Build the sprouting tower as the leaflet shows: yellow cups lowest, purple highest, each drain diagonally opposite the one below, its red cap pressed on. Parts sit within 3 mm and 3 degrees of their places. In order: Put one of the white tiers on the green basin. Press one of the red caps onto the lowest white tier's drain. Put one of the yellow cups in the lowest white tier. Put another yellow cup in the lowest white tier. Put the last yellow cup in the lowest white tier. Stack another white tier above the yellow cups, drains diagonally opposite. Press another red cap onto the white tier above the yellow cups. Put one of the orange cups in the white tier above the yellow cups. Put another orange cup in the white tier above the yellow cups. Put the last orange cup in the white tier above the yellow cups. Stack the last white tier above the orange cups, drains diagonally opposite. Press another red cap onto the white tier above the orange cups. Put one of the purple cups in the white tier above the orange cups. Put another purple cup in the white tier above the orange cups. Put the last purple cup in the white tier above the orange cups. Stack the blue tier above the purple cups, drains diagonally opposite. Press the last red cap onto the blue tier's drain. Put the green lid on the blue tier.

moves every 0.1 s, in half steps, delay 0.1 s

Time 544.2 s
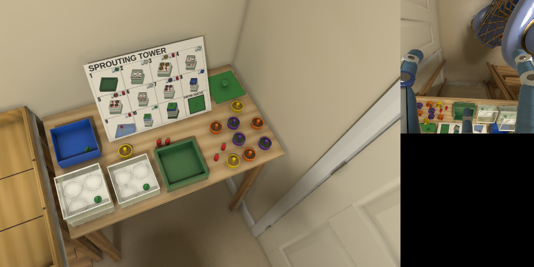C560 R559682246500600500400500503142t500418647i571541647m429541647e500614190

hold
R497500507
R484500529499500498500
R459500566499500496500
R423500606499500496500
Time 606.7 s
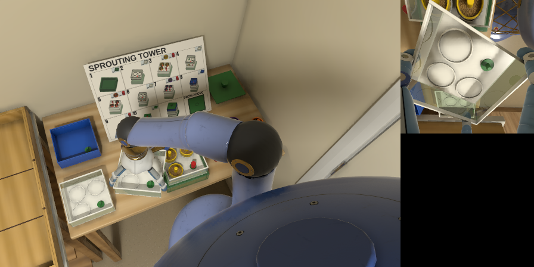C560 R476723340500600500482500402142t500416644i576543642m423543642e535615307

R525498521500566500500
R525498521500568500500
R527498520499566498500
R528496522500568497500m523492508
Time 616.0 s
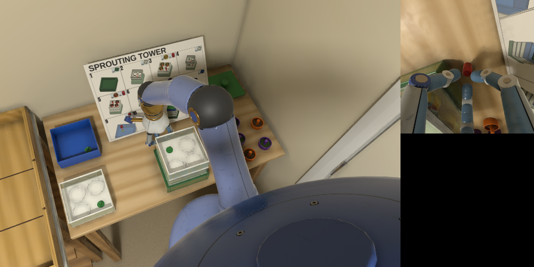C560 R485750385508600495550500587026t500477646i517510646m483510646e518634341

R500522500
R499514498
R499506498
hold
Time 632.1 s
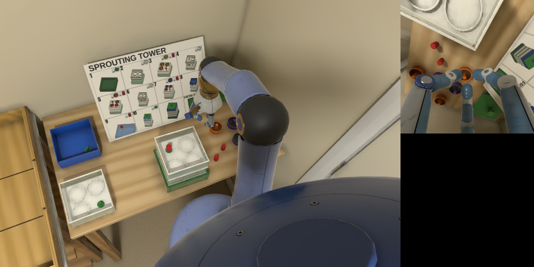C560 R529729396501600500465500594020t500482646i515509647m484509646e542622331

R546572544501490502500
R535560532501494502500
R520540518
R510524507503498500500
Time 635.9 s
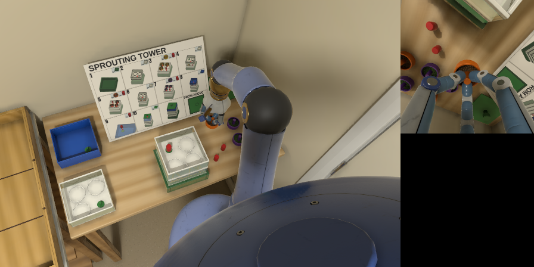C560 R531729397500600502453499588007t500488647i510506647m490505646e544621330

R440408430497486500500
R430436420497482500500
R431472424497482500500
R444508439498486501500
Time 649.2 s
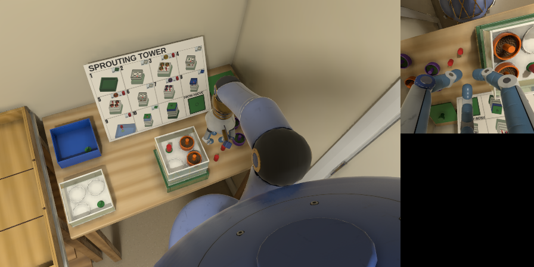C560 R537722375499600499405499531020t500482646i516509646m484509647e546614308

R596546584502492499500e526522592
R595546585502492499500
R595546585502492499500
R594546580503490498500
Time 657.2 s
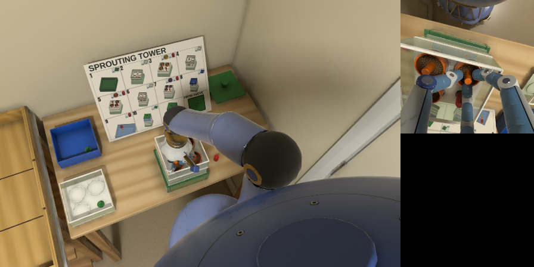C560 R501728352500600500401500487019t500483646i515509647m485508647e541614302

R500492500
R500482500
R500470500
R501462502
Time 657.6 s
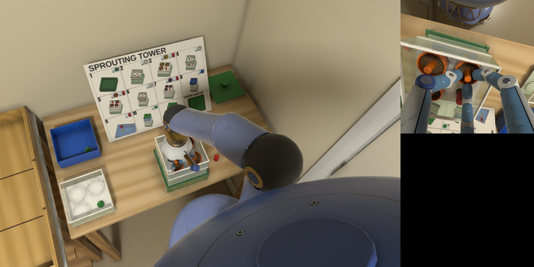C560 R501724352500600500401500487019t500482646i515509647m485509647e542614300

R501466502
R500474500
R500486500
hold
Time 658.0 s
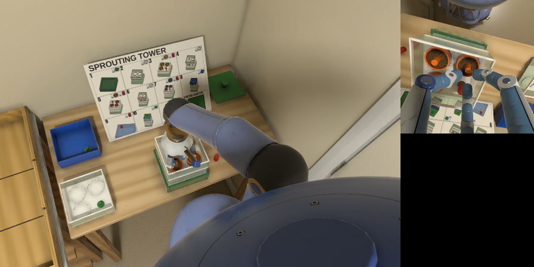C560 R501719352500600500401500487019t500482646i515509647m485509647e542613296

hold
hold
R489498495t500494500i505502500m495503500
R477496492500498500500t500489500i510505500m490506500
R455496485500494500500t500484500i514508500m486508500
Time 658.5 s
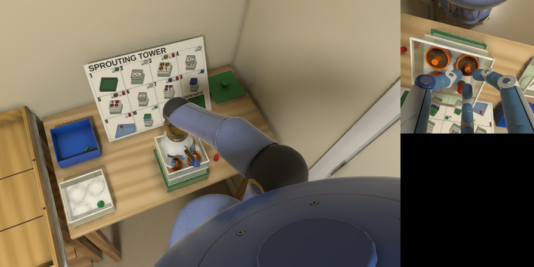C560 R500718351500600500401500487024t500479646i517510646m483510647e542613296

R436496479500492500500t500483500i516509500m484509500
R421500473500490500500t500482500i516510500m484509500
R413504471500490500500t500482500i516510500m483510500
R409514469498490501500t500482500i517510500m483510500
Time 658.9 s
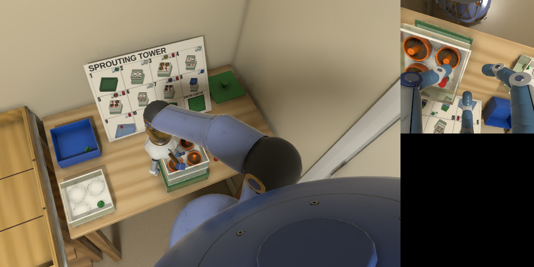C560 R488718347500600500402501481060t500461647i533519647m467519647e540614301

R406522469500488503500t500482500i517509500m483510500
R405532467500488503500t500482500i517509500m484509500
R402538466500488503500t500481500i516509500m484509500
R402540466500488503500t500481499i516509499m484509499e435534564
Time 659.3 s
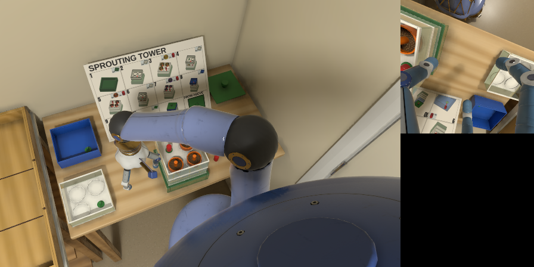C560 R468722341501600500404501474106t500438647i553530647m447530647e531617313

R404540468501490502500t500484499i516509498m484509498
R406540469501490502500t500484495i516509494m484509494
R405542467500488503500t500484492i515509491m485509491
R412542469500490503500t500486490i514508489m486508489
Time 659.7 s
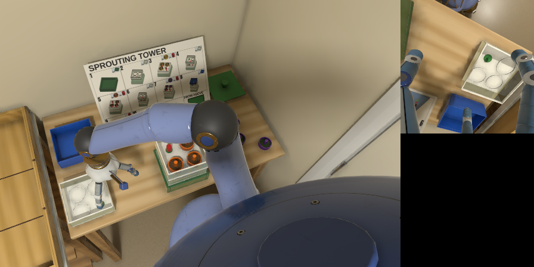C560 R445732333501600500406501465142t500413644i575543644m425543644e512628327

R420542474501490502500t500490492i510506492m490506492
R440538481501492502500t500494495
R459534487t500497498
R478524493500498503500
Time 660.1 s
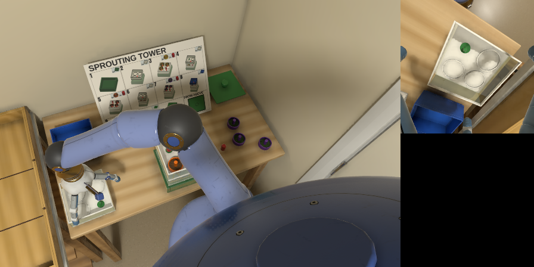C560 R431739329501600500409501459142t500401635i586549635m414549635e501635328

R488514497
R496506498
R500502500
hold
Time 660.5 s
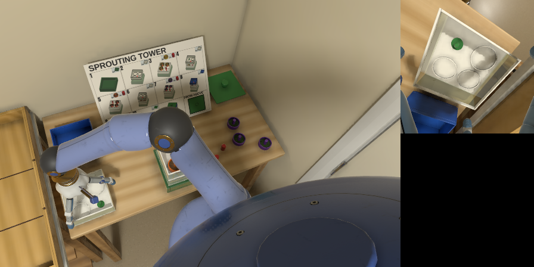C560 R428743327500600500409500459142t500400634i587550635m414550635e498638329

hold
hold
R501512502
R501524502
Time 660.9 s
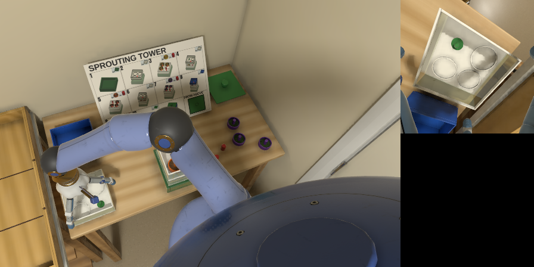C560 R428744328500600500409500459142t500400634i587550635m414550635e497639329

R501532502
R501532502
R500526500
R500516500
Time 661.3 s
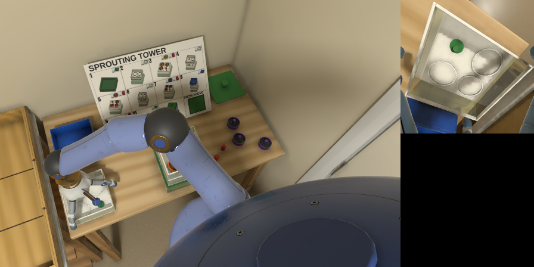C560 R428750328500600500409500459142t500400634i587550635m414550635e495641330

R500506500
hold
hold
Rt500505504i496498504m504497504
hold
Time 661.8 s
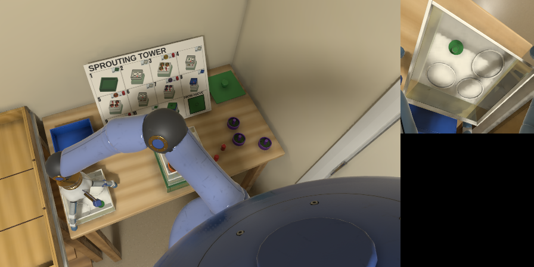C560 R428751328500600500409500459142t500400635i587550635m414550635e495642330

Rt500505504i495497504m505497504
Rt500505503i494497504m505497504
Rt500505503i494497504m505498504
Rt500504503m504498503
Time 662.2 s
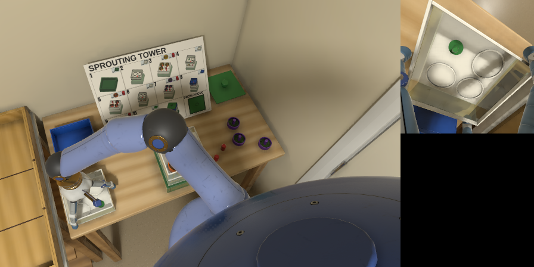C560 R428751328500600500409500459142t500408640i581546640m419546640e495642330

Rt500503502i501501499m501500500
Rt500503502i501501499
Rt500504502
Rt500503502
Rm499501500
Rt500500499i496498503m503498502
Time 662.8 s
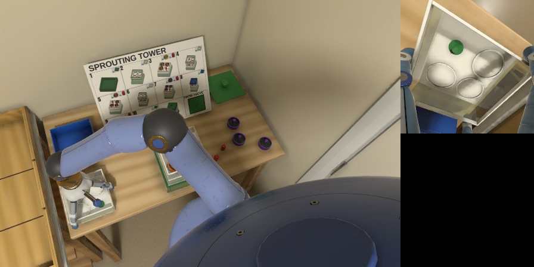C560 R428751328500600500409500459142t500415644i579545641m422544641e495642330

Rt500507502i487493506m512493506
Ri488493506
Rt500507503i488493506m512494506
Rt500507503i488494506m512495506
Rt500508503i487494506m513494506
Ri485493506m515493506
Rt500509503i484493506m516493506
Rt500510504i483492507m517492507
Rt500511504i482492507m518492507
R501496502t500512504i481491507m519491507
R504486502t500513504i479490508m520490507
R512470506
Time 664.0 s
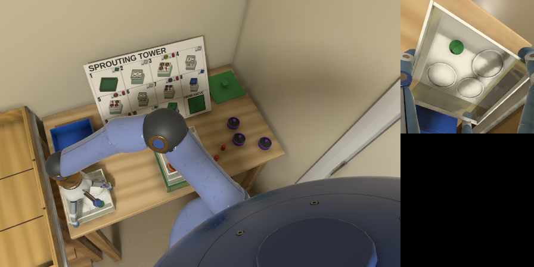C560 R428750328500600500409500459142t500417645i577543641m424543642e495641330

R526450513
R549436524
R572426532
R587422539
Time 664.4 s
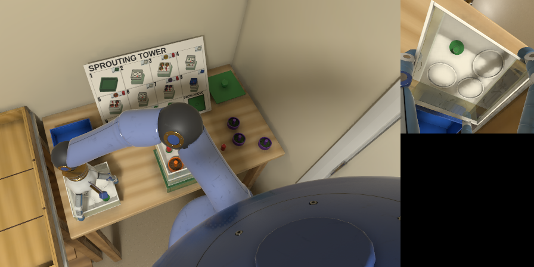C560 R438738332499600500409499459142t500417645i577543641m424542642e507632329

R595420543
R600418544500502497500
R599420542i479491508m520492507
R597426544499502498500
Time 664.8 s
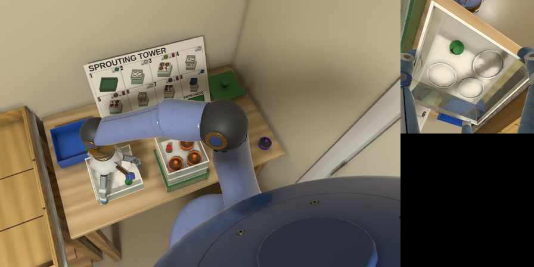C560 R455723340499600501409499459142t500418645i577543641m424542642e522622323

R596436545499502498500
R600452547
R603472547
R608484548500502497500
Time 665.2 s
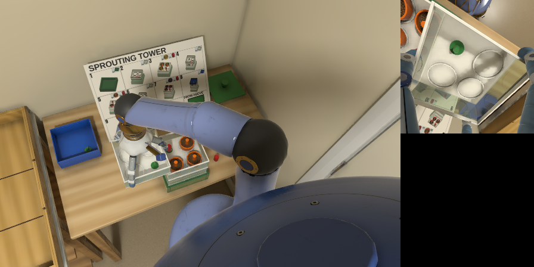C560 R479711351499600500408499460142t500418645i577543641m424543642e538614306

R606490549
R599494545i478492507m521492507
R583502537499502498500
R559506527
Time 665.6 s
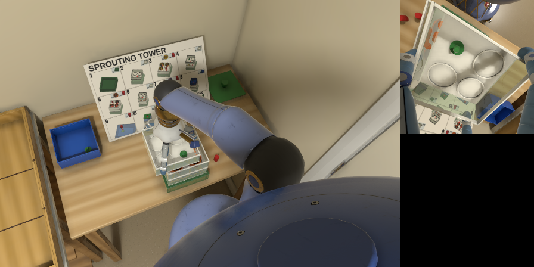C560 R497710359499600500408499461142t500418645i577543641m424543642e541613299

R536508516
R519506509
hold
R503500500
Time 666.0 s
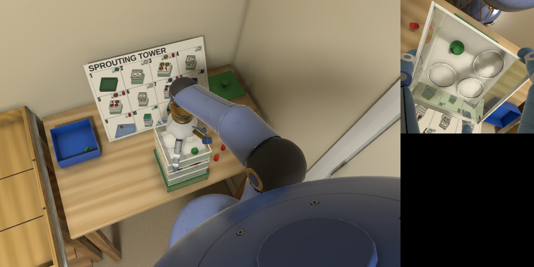C560 R504712362499600500408499462142t500418645i577543641m424543642e542613299

hold
hold
R500504500
R500510500t500510503i478493508
R500514500
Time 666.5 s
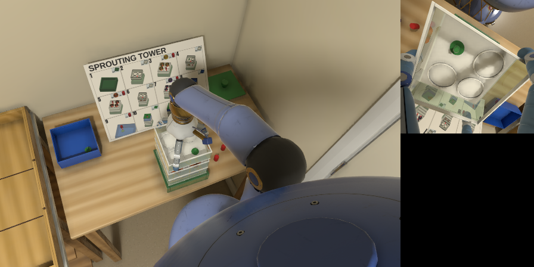C560 R504713362500600500408500462142t500418645i577544641m424543642e542613300

R500514500
R502512499
R502508499
R500504500i477492508m522493507
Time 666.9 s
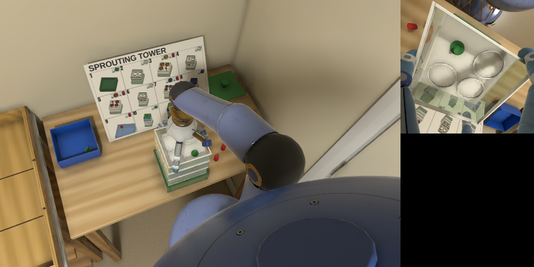C560 R504716361500600500408500462142t500418645i577544641m424543642e542614301

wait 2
Rt500505502i489496505m511496505
R500500500t500499500i500500501m500500501
Ri501500500m499500500
Rt500499499i501500499m500500499
Rt500498499i500500499m500500499
Rt500497498i501501498m499501498
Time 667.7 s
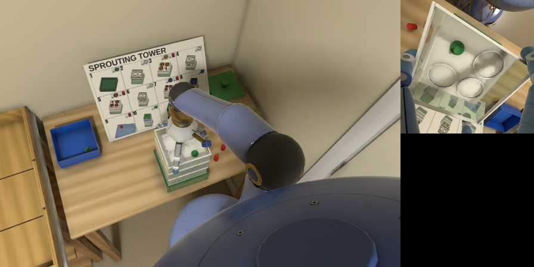C560 R504716361500600500408500462142t500416644i580545640m421544641e542614301

Rt500486491i509506493m491506493
Rt500487491i512508491m488508491
R500500500t500489493i508505494m492506494
Ri502501499m498502499
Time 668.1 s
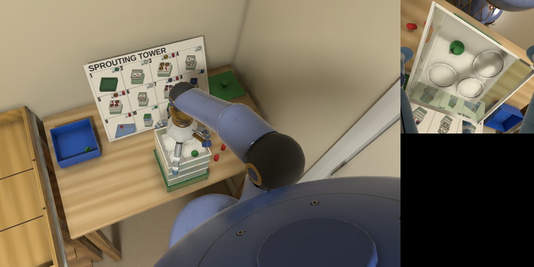C560 R504716361500600500408500462142t500405637i587550635m414549635e542614301

R500496500i498499501m502500501
R500488500t500499500
R500474500i498499501
R500460500
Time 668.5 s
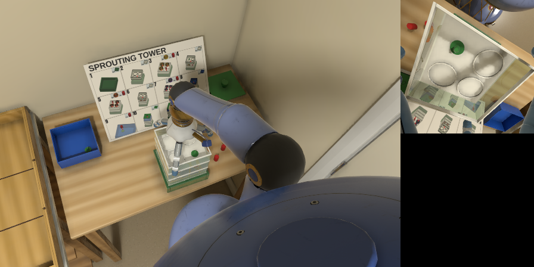C560 R504714361500600500408500462142t500400635i587550634m413550635e542613300

R500458500
R500466500
R500480500
R500492500
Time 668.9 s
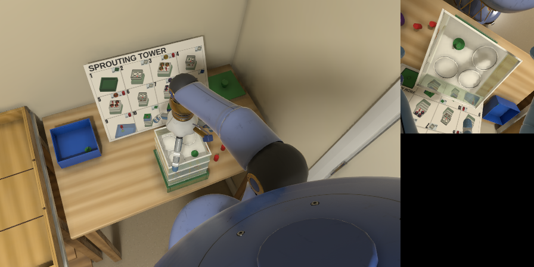C560 R504707361500600500408500462142t500400635i587550634m414550635e542613296

hold
hold
Rt500503502i498498502m502498502
Rt500509506i493496506m507495506
Rt500512508i490494508m510494508
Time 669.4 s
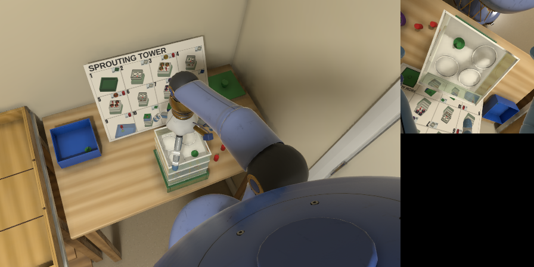C560 R504706361500600500408500462142t500400635i586550635m414550635e542613296

Rt500511508i490495508m510494508
Rt500509506i490495507m509495507
Rt500508504i490495505m510495505
Rt500508502i490494503m511494503
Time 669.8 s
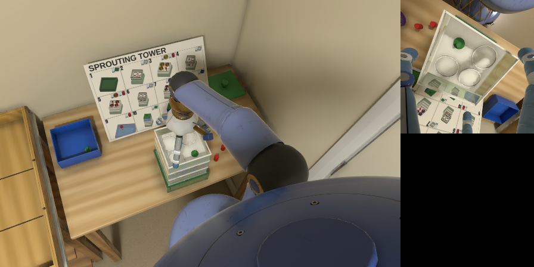C560 R504706361500600500408500462142t500415645i574543644m425543645e542613296

Rt500507501i491494501m510494501
Rt500505500i490494500m510494500
Rt500504500i490494500m510494500
Rt500506500i489494500m510494500
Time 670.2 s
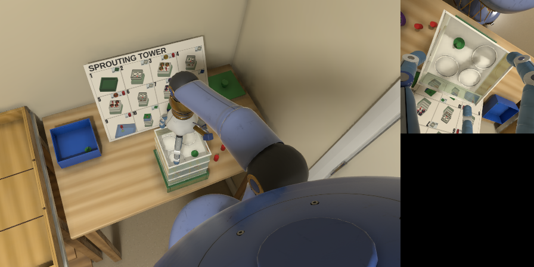C560 R504706361500600500408500462129t500424647i561536646m439535647e542613296

Rt500510500i489494500m510494500
Rt500510500i489494500m510494500
Rt500509500i489494500m510494500
Rt500508500i489494500m510494500
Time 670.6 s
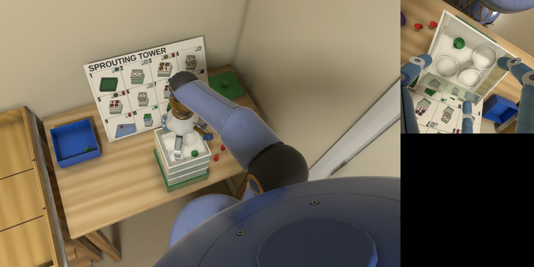C560 R504706361500600500408500462106t500433647i550529646m450529647e542613296

Rt500509500i489494500m510494500
Rt500509500i490494500m510494500
Rt500510500i490494500m510494500
Rt500510500i490494500m511494500
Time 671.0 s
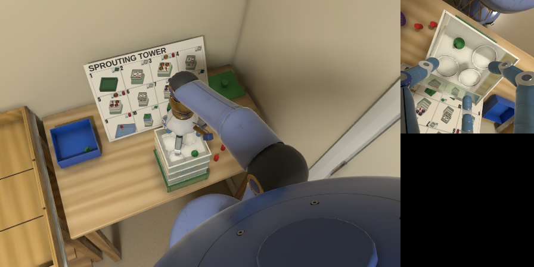C560 R504706361500600500408500462080t500444647i538522646m461522647e542613296

Rt500510500i490494500m511494500
Rt500512500i490494500m511494500
Rt500512500i491495500m509495500
Rt500512500i496497500m505497500
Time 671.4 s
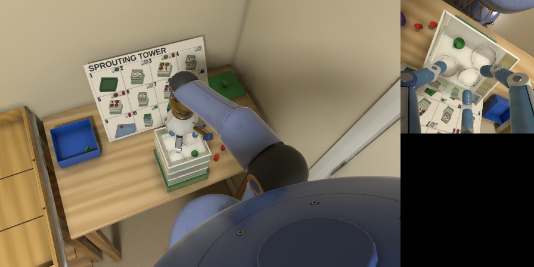C560 R504706361500600500408500462050t500459647i525515647m475514647e542613296

Rt500513500i497498500m504498500
Rt500512500i498499500m502499500
Rt500503499i493496498m507496498
Rt500502500i499499500m501500500
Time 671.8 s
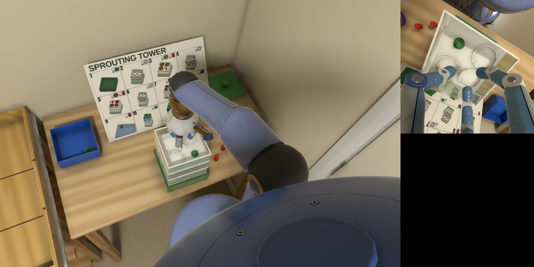C560 R504706361500600500408500462033t500474647i521512647m480512647e542613296

Rt500503499i498499499m502499499
Rt500509498i493496497m507496497
R503498500500502500500t500501500i501501500m499501500
Rt500500501i503502501m497502501
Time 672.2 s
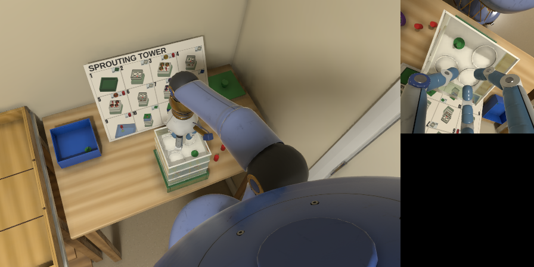C560 R504706361500600500408500462025t500477646i517510645m484510645e542613296

Ri505503502
R503500500
R506500501500502500500
R510498503m499500500
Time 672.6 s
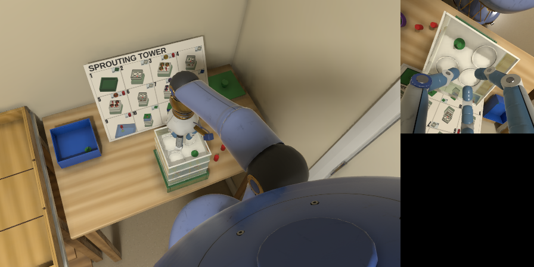C560 R505706362500600500407500463029t500477647i519511646m481511646e543613296

R513496505500504500500
R519496506500506500500
R526496506500508500500
R534496510502510499500
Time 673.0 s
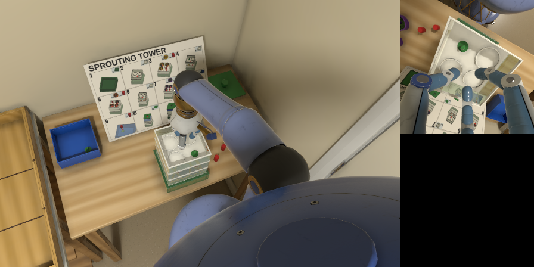C560 R508705363499600500406499466030t500477647i519511646m480511646e543613295

R546496514502514499500
R556496517500516500500
R563494516499518498500
R567494518499520498500
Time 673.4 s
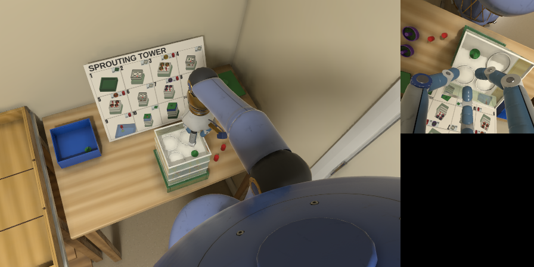C560 R517705365499600500403499474030t500477647i519511646m480511646e543613293

R568496520500522500500
R567500521500520500500
R557512518500516497500
R544528513500512497500
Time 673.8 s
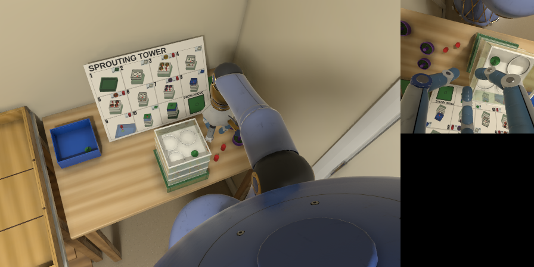C560 R531704369499600500401499489030t500477647i519511646m480511646e544613294

R526556506500508500500
R514580502
R506588501502502499500
R503588500
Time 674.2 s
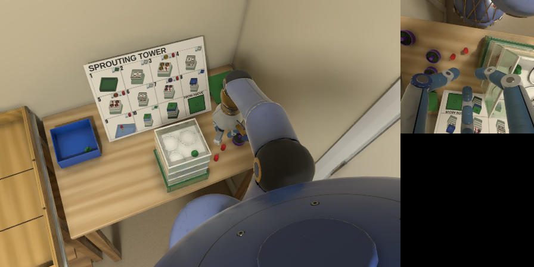C560 R537715371499600500400499495030t500477647i519511646m480511646e545613300

R502588499
R502588499
R499586498
R499576498e512518565
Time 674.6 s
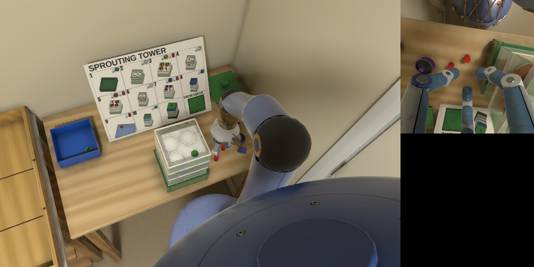C560 R538736371500600500400500496030t500477647i520511646m480511646e547616316

R499558498e512516551
R500538500
R497518500
hold
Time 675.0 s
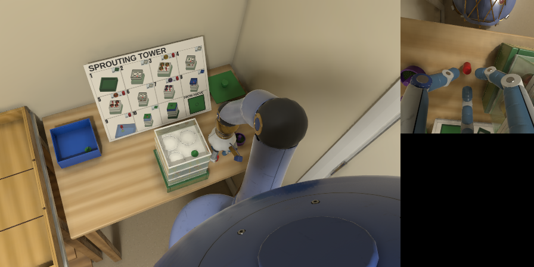C560 R538747371500600500400500496030t500477647i520511646m480511646e549619324

hold
hold
hold
R501508502
R501518502
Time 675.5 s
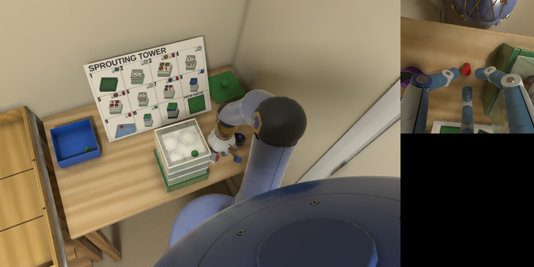C560 R538748371500600501400500496030t500477647i520511646m480511646e549619325

R500528503
R498530501
R500522500
R500512500
